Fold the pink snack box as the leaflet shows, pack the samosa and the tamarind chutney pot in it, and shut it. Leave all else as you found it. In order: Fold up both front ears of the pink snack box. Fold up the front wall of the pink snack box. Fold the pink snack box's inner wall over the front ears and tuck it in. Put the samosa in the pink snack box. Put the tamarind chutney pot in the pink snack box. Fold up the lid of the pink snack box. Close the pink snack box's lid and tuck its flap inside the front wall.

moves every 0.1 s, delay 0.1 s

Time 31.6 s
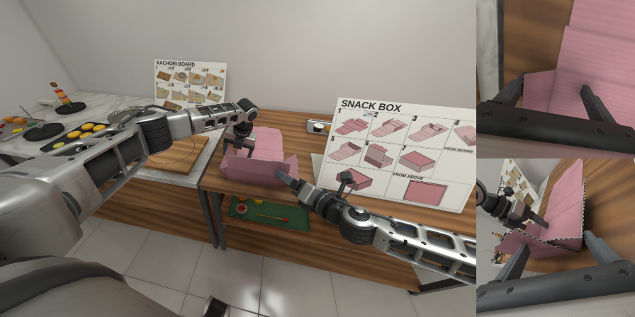C542 R540598336461531586579560514093e614556248 L500611375480598510595521477086e455548326 E520543

R488497505500497498500 L503514498501500508500
R490497505500497498496 L501515498500500505490
R491497505 L502516498499500501500
R493498504 L499516498499500499500
R495499503500499500500
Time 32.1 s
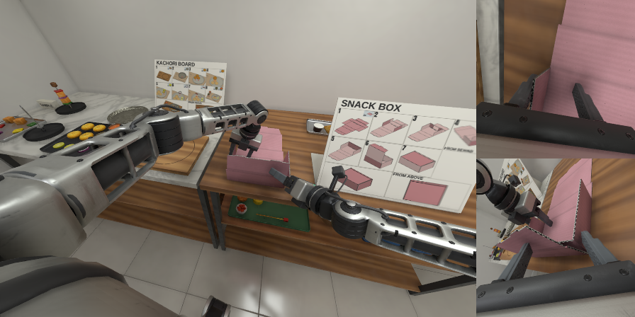C542 R535597338459532585580558517084e612554252 L502611375477597511594525478061e458548325 E520543

hold
hold
R499501508495503500496
R501502514489508500494
R502502517483514500500e486465532
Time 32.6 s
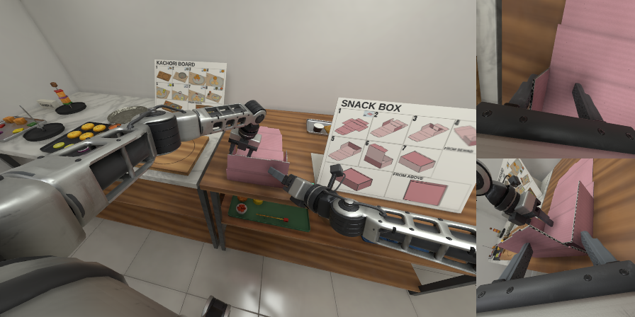C542 R535596340462536585580558511079e611550256 L502611375478597511594524478061e457548326 E520543

R503503516479517500500e480461535
R503503516477517500500e477462532
R503505514476516500495
R502507510476511496500 L499514498
R501509508476506493495
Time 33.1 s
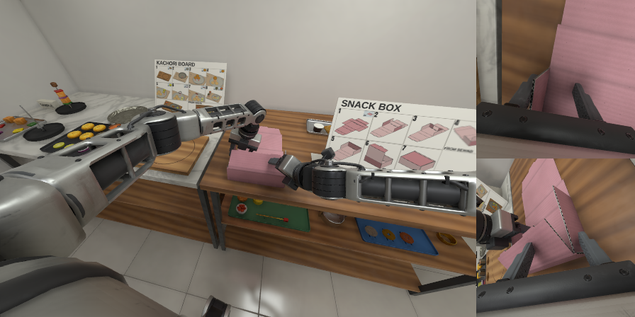C542 R537597346485568572578553466074e599530272 L502611375478597511595524478061e457548326 E520543

R501509506477503492500
R501508504478502493517
R503507499477506495500
R504506494476511497526
R501504490475516502500
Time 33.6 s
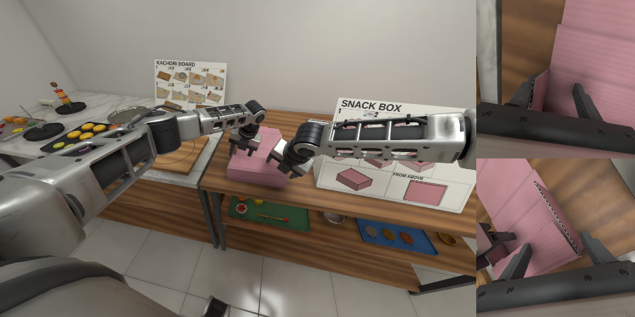C542 R537600346498592539578526442095e586522280 L502611375478597511595524478061e457548325 E520543

R498504489475521506497
R495504490477524510500
R492504492480526513487
R490503496485528514500
R488502498489530513487e501507499
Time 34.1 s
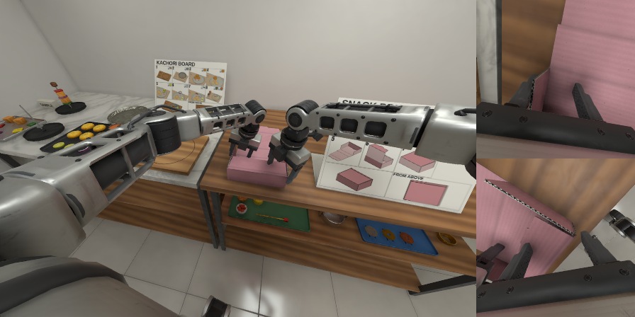C542 R534599341488599503544508411083e581529283 L502611375478597511595524478061e457548325 E520543

R487502501494531512500e506504498
R487502503496532511489e510504496
R488502503497530511500e511503496
R489502503498526510492e510502496
R491505504498516509500e507506496
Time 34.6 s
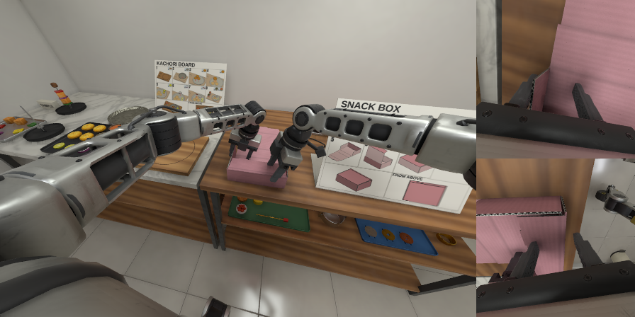C542 R528599342469595508488505401051e586531281 L502612375478597511595524478061e458548325 E520543

R492509505498505510490e502513499
R490512505499500513500
R488515504500499516496
R488516503501499516500
R487517502502500515496
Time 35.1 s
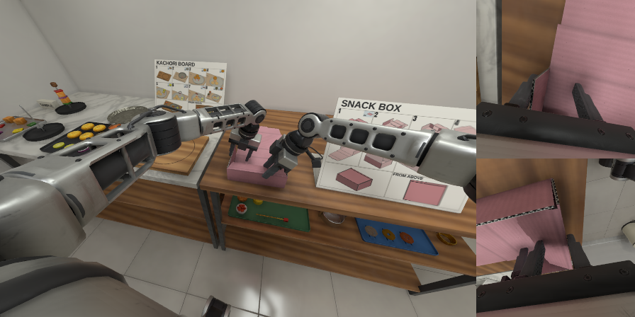C542 R523602345450586511479500402038e588540279 L502612375478597511595524478061e457548326 E520543

R487518501502500512500
R489519501501500509500
R491516501500500506500
R493512500500500504488
R496506498500499502500
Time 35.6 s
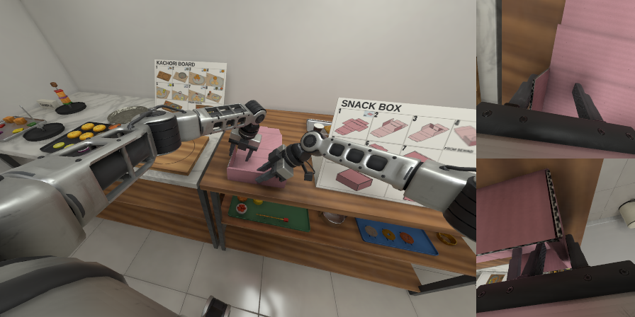C542 R518608344435575513479499402027e588550277 L502611375478597512595524478061e457548325 E520543

R497503500500500501490
R497502498500500500490
R497501497499500500490
R497499496498499501490
R497498495497499501490
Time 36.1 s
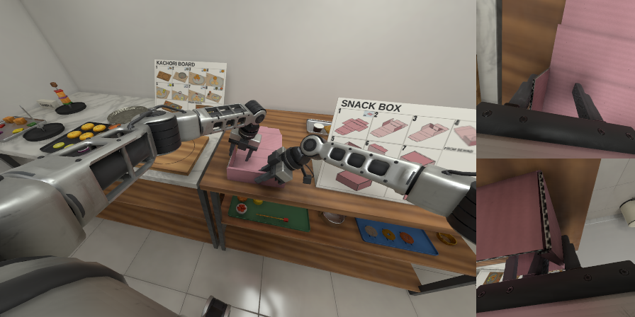C542 R517608343435575516478502402020e590549276 L502611375478597512595524478061e457548325 E520543

R497497497497499501491
R497496498498500501492
R498496500499500501494
R499495501500500501495
R499495501
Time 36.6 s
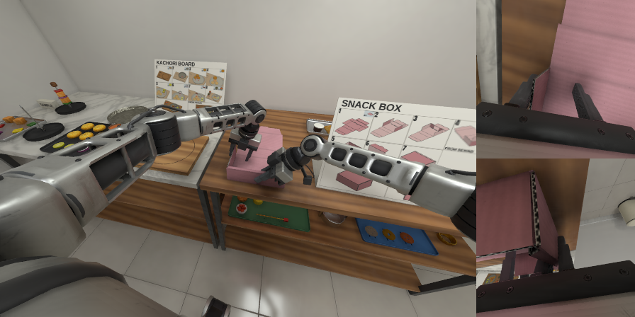C542 R517607342435575514479500402009e590549275 L502611374478597511594524477061e457548325 E520543

R499495501
hold
hold
R499501501
R499505501
R500510501e498503501
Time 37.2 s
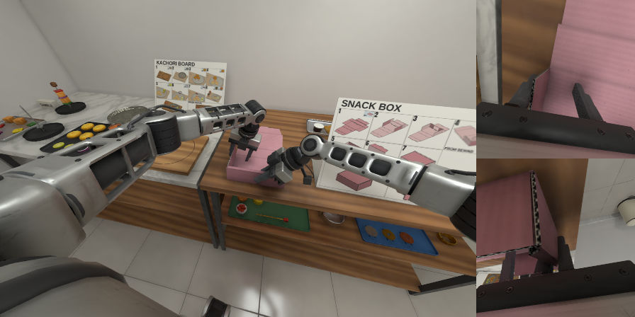C542 R517608342435575515478500402009e590549276 L502612375478597511594524477061e457548325 E520543

R500514501500499501506
R500518501
R500521501
R501520501
R501518501499500499514
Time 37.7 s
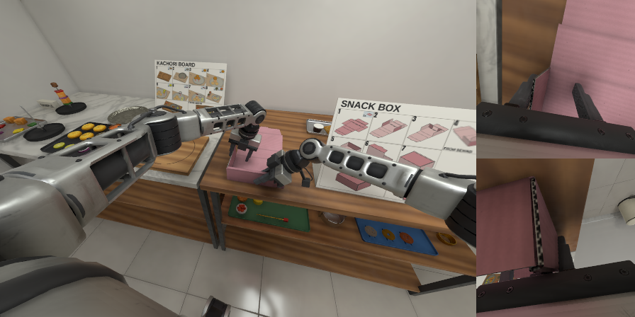C542 R516610343434574515478500402010e589551276 L502612375478597512594524478061e458548326 E520543

R501518501499499499495
R500517500499499500491
R500518500
R499519500
R499521500
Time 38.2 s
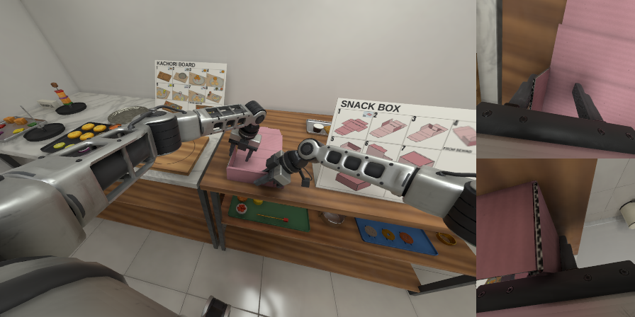C542 R517611343437576515478501402015e589550277 L502612375478597512595524478061e458548326 E520543

R499522500
R499522500
hold
hold
R498509500499498505507 L499510499
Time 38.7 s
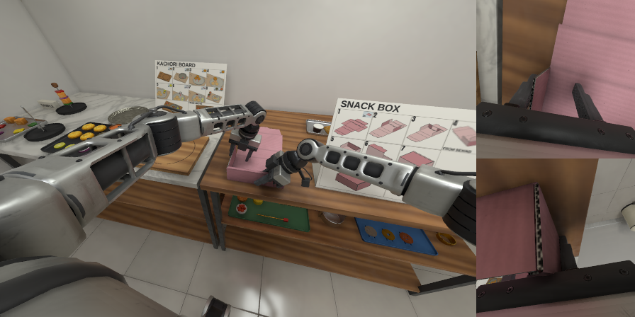C542 R517612343438577516477502403015e589550277 L502612375478597512595524478061e458548326 E520543

R498497500499498506511 L499504499
R498487500 L496496499
R499479499499499504504e506493498 L493486499
R501471498e507484500 L491472499
R504466497e511480498 L493463498e488479504
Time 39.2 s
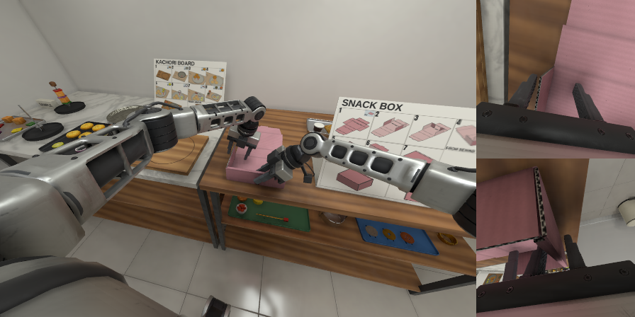C543 R517603342435575514478500402030e591546275 L500605374476597511594526477062e454545326 E520543

R510466495e514481495 L494462496
R513469490500499501500e518484490 L492464495501501499505
R503478475500497501500e520486487 L483473500505503493500
R491488459500495500500e519487487 L471482506511505486504
R484493450500494500500e518490486 L460488509515506483500
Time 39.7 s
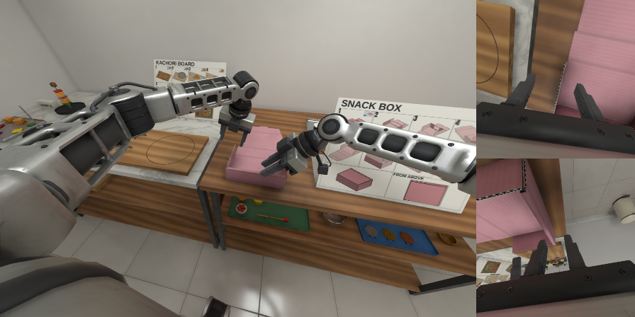C543 R518589331434574512482500402030e600537270 L491589374487597520595518475071e436538326 E520543

R483493447500494500500e517488486 L455490509518507483504
R484493447500494500500 L453491509520506484500
R485493450500495500500 L451492509520505486505
R488494459499496500500 L450492509519505488500
R491496470499496500500 L451494507518505490500
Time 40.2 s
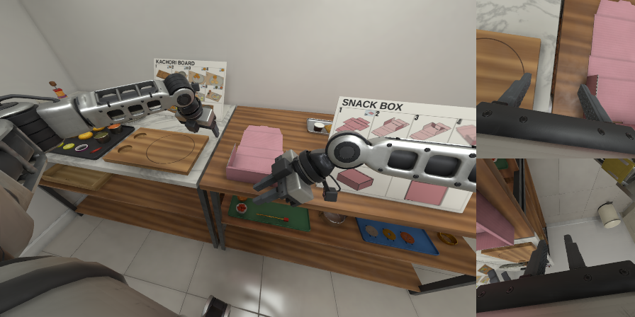C543 R510584305433574506491500400030e607530264 L466583379517584552595501468080e399538308 E520543

R495498484 L457496504515503493500
L467498502511502496500
L483499501506501499500
L495501500502500500503
L500501500
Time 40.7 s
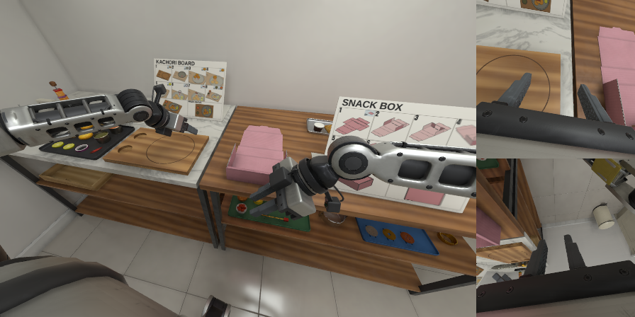C543 R509584301433574504493500400030e607530264 L452581380525572565593500464083e387536294 E520543

hold
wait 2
B500500499
B500500492
B500500479
B500500464
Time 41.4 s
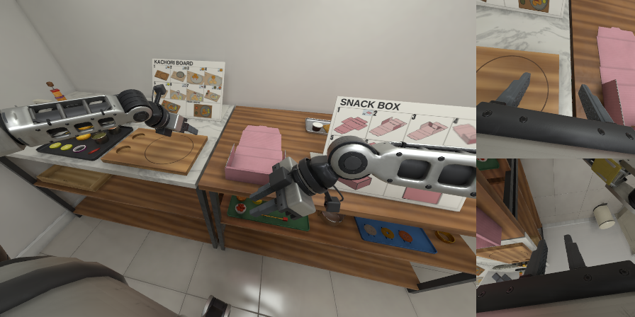C543 R509584301433574504493500400030e607530264 L452582380524572565594500465083e387536294 E520543

R501500500 L502500500 B500500451
B500500441
R501500500 L501500501 B500500433
B500500428
L501500500 B500500427
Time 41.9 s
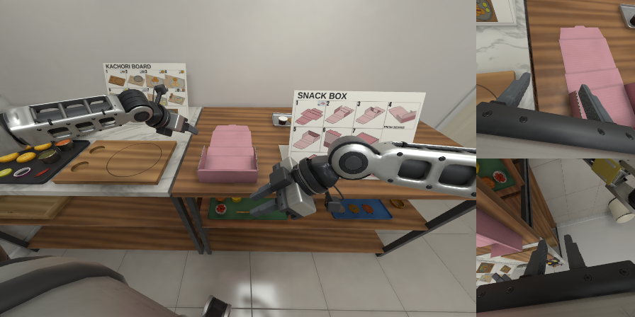C543 R509584301433574504493500400030e608530263 L453582380524572565594500465083e387536295 E520543

B500500429
B500500434
B500500442
B500500453
L499500500 B500500467
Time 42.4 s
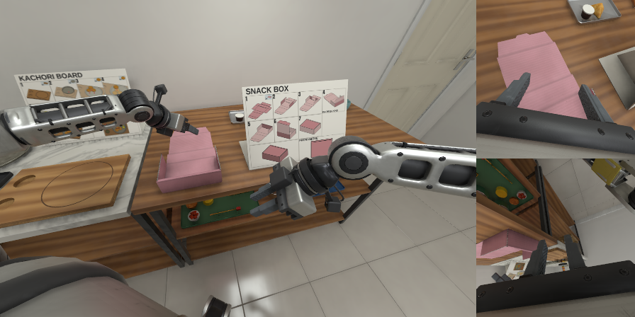C543 R509584301433574504493500400030e607530263 L453582380524572565594500465083e387536295 E520543

L498500500 B500500482
R499500500 B503500494
L498501499 B512500500
B526500501
B540500500
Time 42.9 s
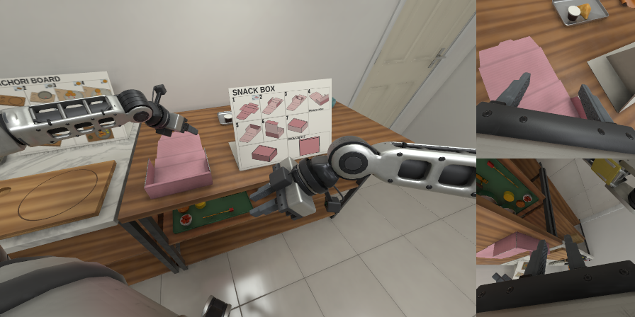C542 R509584301433574505493500400030e608530264 L452581380524572565594500465083e387536295 E520543

B550500499
R500501501 B557500499
B561500499
L500500501 B560500500
B555500500
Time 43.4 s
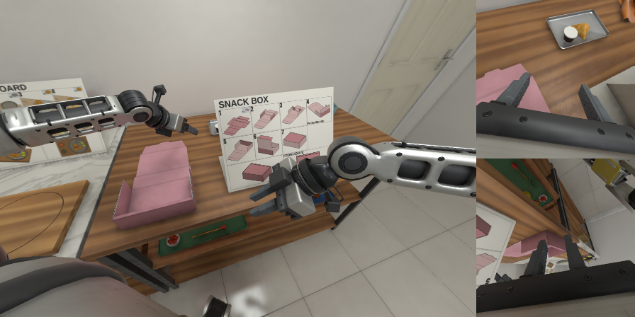C543 R509584301433574504493500400030e607530263 L452582380524572565594500465083e387536294 E520543

B547500500
B536500500
B522500500
hold
hold
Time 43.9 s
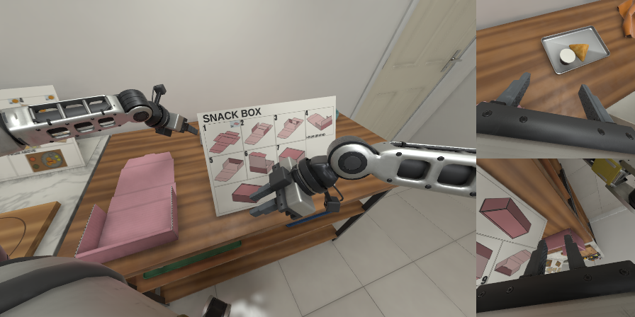C543 R509584301433574504494499400030e607530263 L452582380524572565594500465083e387536294 E520543

hold
hold
hold
hold
hold
E510501
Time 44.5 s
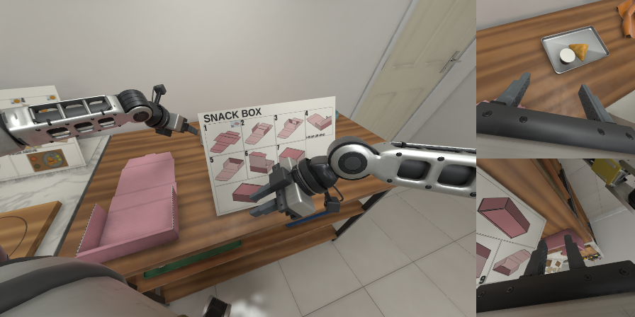C543 R509584301433574504493500400030e607530264 L452582380524572565594500465083e387536294 E520543

E535506
E568512
E597518
E611520
E604519
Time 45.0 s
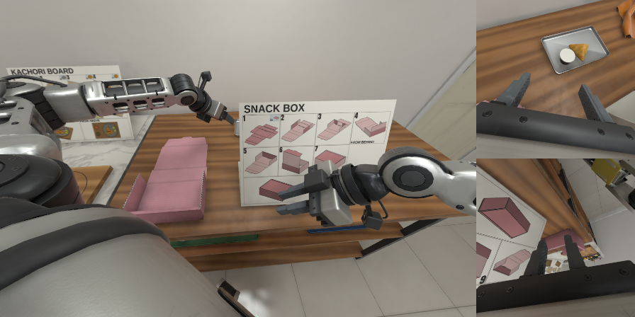C546 R533583294439574527459500409030e612529225 L507580388545572553576500435083e416535330 E540546

E578514
hold
hold
hold
hold
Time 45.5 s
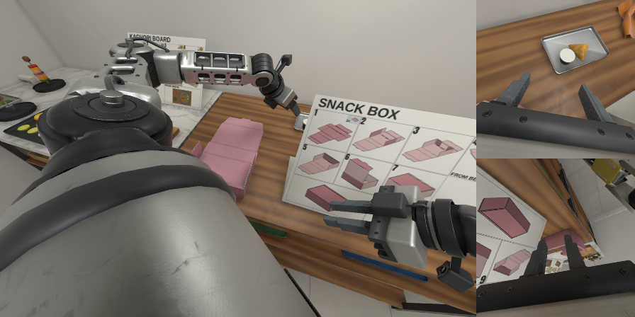C549 R548582284448574542436500423030e606528196 L548580381558572539555500417083e445534349 E556549

hold
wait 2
L505496500505505493500
L511491500510510486500
L516486499514514480500
L519483497515516476500
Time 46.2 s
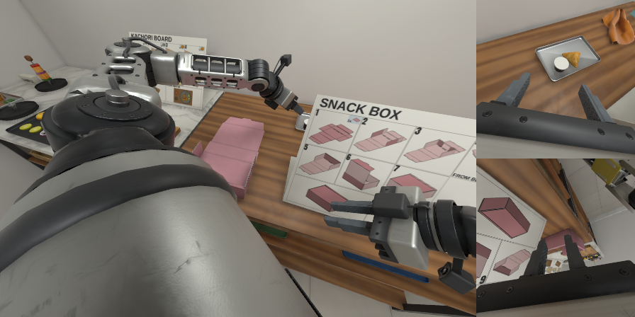C549 R548582284448574542436500423030e606528196 L553576381574555538545502411083e442533348 E556549

L517485496512516479500
L514488496508515483500
L513490497506513486500
L512493496504511489500
L514492497503512491500
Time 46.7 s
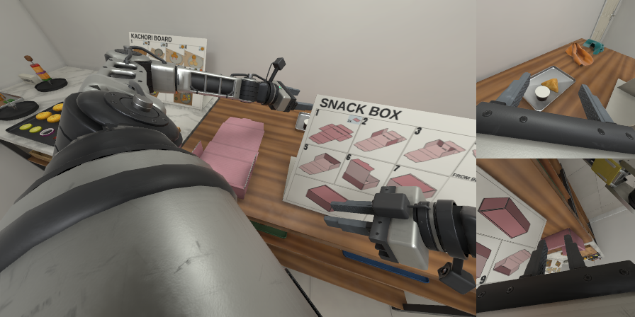C549 R548582284448574542436500423030e606528196 L560570379594524522522505402083e441539347 E556549

L521492496501517491500
L528494494498520495500
L528503492494516504500e531502510
L524510492492510512500
L520518493491505518500
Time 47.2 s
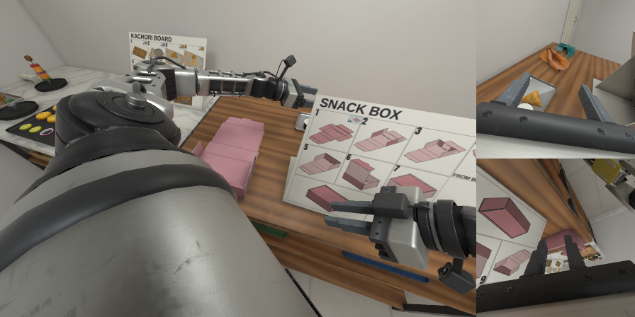C549 R548582284448574542436500423030e606528196 L573570375597525494494498400083e455542351 E556549

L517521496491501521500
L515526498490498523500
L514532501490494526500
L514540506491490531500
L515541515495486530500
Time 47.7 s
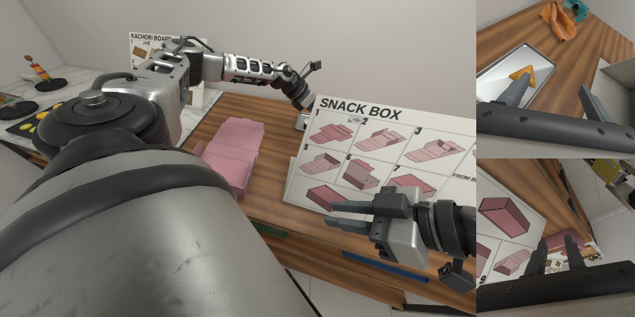C549 R548582284448574542436500423030e606528196 L582586375577564491505480402083e475531354 E556549

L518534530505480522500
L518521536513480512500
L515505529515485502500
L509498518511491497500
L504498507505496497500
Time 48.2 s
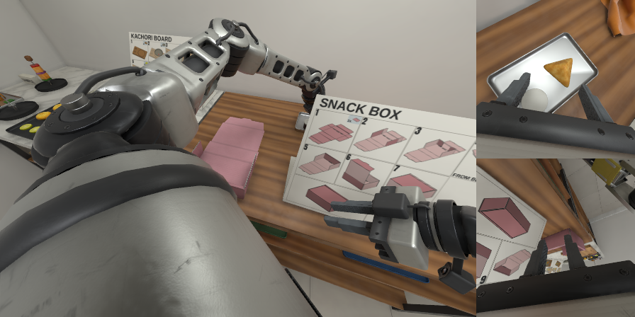C549 R548582284448574542436500423030e606528196 L590594389562575522535499406083e495525350 E556549

hold
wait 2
L500500500
L501500500
L511500498500501500500
L523501495500502500500
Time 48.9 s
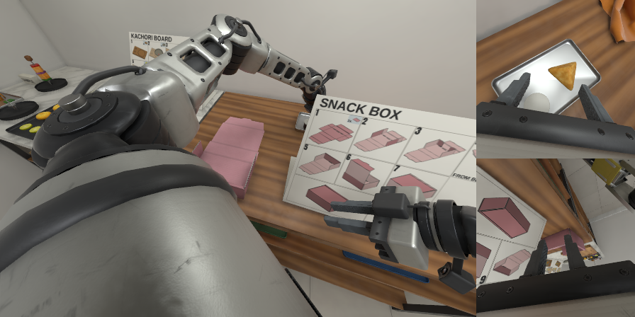C549 R548582284448574542436500423030e606528196 L591594389562575524536500407083e496525350 E556549

L521501496
hold
hold
hold
L505507502
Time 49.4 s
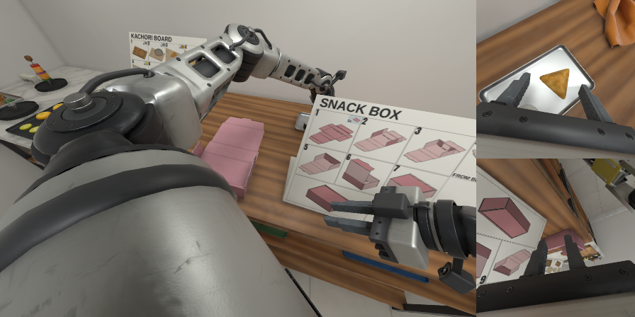C549 R548582284448574542436500423030e606528196 L597594388563575523534500406083e501527348 E556549

L510514503500501500500
L513520504
L513522506501501500497
L511522505
L509519503500500500497
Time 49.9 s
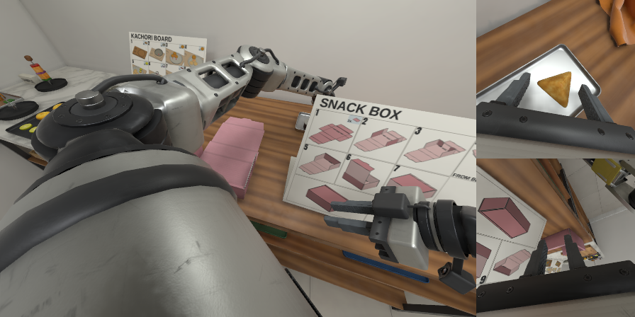C549 R548582284448574542436500423030e606528196 L602603390563575522533500405080e510540342 E556549

L505514501
L501509501500500499497
L500504501
L500502501500500500497
hold
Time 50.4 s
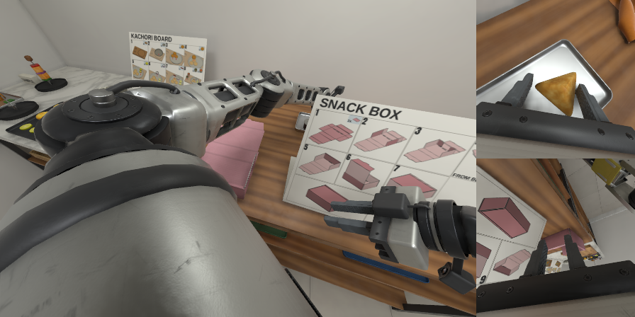C549 R548582284448574542436500423030e606528196 L604609391563574522533500405071e514545338 E556549

L500501500500500500497
hold
L500501499500500500497
hold
L500501499500500500497
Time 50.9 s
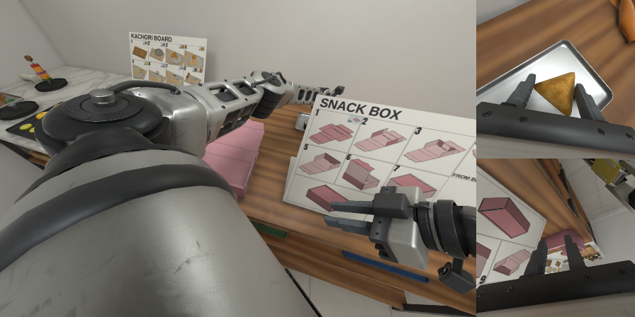C549 R548582284448574542436500423030e606528196 L604609391563574522533500405066e514545339 E556549

hold
L500501500500500500497
L500500500
L500495500
L500489500
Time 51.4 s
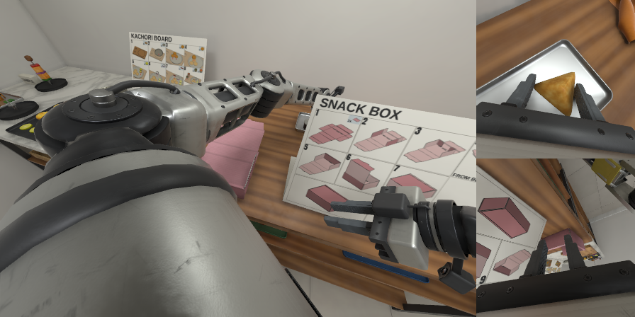C549 R548582284448574542436500423030e606528196 L604608390563574522533500405065e513544339 E556549

L500481501
L500476501
L500472500
L497471499499502500500
L482480495498509501500
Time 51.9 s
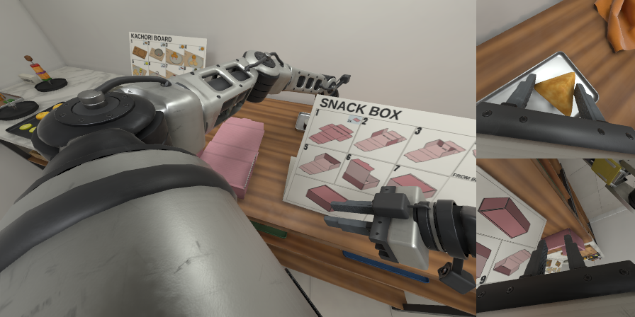C549 R548582284448574542436500423030e606528196 L604596390564574521532500405065e509535344 E556549

L465490490496517500500
L449495483494523498500
L441493477494526496500
L438491472494524495500
L438491469494520494500
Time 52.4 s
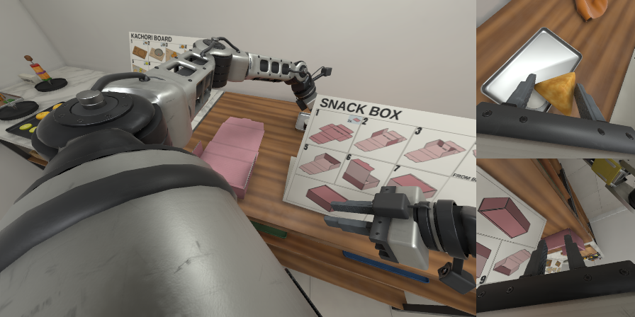C549 R548582284448574542436500423030e606528196 L578591381569572489494491401065e478534354 E556549

L440493466495516493500
L442494464496512493500
L444494462497508493500
L445494460498505493500
L446496459499502494500
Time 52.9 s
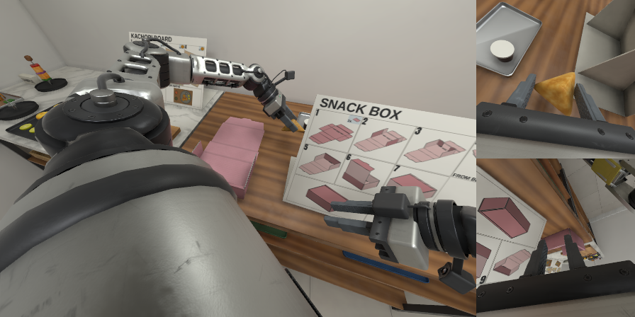C549 R548582284448574542436500423030e606528196 L547587362573562472474488404065e443533349 E556549

L446498459501500496500
L446500459503500499500e446484464
L446501460505500502500e450484459
L446503464507501505500e457481457
L447504468508503508500e466479458
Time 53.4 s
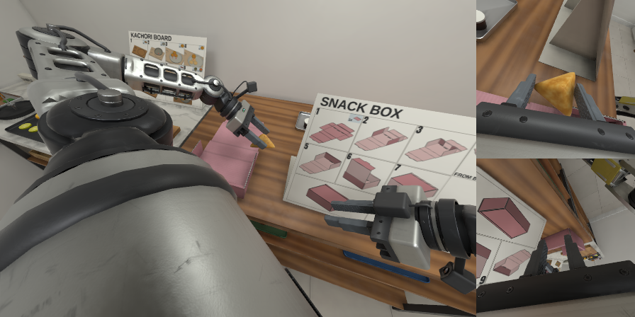C549 R548581284448574542436500423030e606528196 L518587342574564478475495403065e416524329 E556549

L454506475507505510500
L465506483505505510500
L480504492503504507500
hold
hold
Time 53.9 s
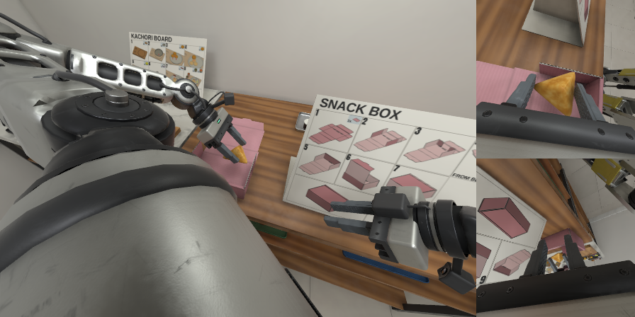C549 R548582284448574542436500423030e606528196 L503589334563574479469500405065e409517318 E556549

L500500500
hold
hold
hold
L499500500
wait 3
